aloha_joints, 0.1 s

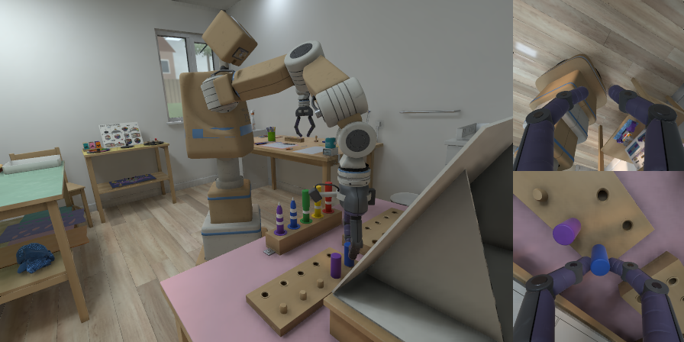R joints 105 28 121 72 57 22 86, 324 -625 58, 0 0 -100, 16 99 0, 14, tips 0 -14 145, 0 16 146. L joints 126 33 -121 104 -72 25 -47, 398 273 197, 0 0 -100, 91 -42 0, 23, tips 0 20 146, 0 -20 147. Torso joints 455. Base. Camera 139 -1101 364, -1 97 -25, 100 -1 -6
[2.205, 0.571, -2.120, 1.823, -1.256, 0.431, -0.818, 0.18, 0.000, 0.020, 0.146, 0.000, -0.020, 0.147, 1.833, 0.496, 2.112, 1.254, 0.999, 0.383, 1.496, 0.11, 0.000, -0.014, 0.145, 0.000, 0.016, 0.146, 0.455, 0.000, 0.000, 0.000]

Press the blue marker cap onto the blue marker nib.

[2.206, 0.572, -2.120, 1.824, -1.256, 0.430, -0.818, 0.18, 0.000, 0.020, 0.146, 0.000, -0.020, 0.147, 1.903, 0.469, 2.055, 1.301, 1.029, 0.412, 1.483, 0.00, 0.000, -0.002, 0.140, 0.000, -0.004, 0.138, 0.455, 0.000, 0.000, 0.000]
